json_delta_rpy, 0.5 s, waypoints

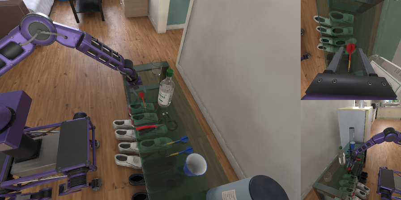R 672 153 44, 29 8 -95, 96 -4 29, 47. Camera 554 -433 753, 19 57 -80, 97 -25 4

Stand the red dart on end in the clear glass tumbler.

{"arm": {"position": {"x": 4.7, "y": 0.7, "z": -17.2}, "rotation": {"roll": 0.0, "pitch": -0.2, "yaw": 0.0}}}
